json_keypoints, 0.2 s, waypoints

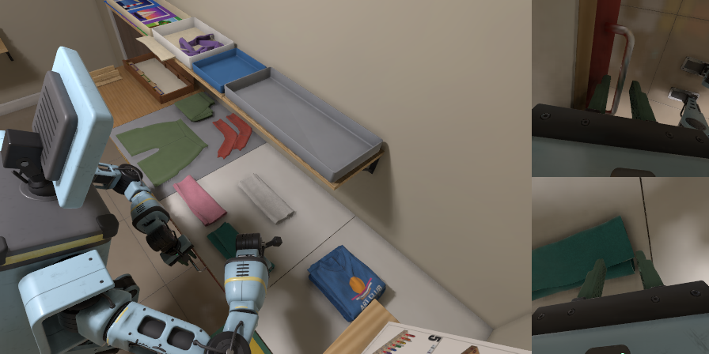R 504 -324 834, 21 0 -98, 0 -100 0, 46. L 349 -79 698, 31 -14 -94, -95 0 -31, 30. Base. Camera 201 -669 1831, 44 49 -75, 77 -64 3
{"right": {"points": [478.7, -324.8, 951.0, 503.7, -291.6, 833.8, 503.4, -357.2, 833.5]}, "left": {"points": [312.3, -62.1, 810.5, 325.5, -79.2, 689.9, 372.7, -79.2, 705.3]}, "base": [0.0, 0.0, 0.000]}

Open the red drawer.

{"right": {"points": [478.6, -324.6, 951.2, 503.6, -291.4, 833.9, 503.3, -357.0, 833.6]}, "left": {"points": [314.4, -61.4, 805.5, 327.6, -78.5, 684.9, 374.8, -78.4, 700.3]}, "base": [0.1, -0.1, 0.000]}
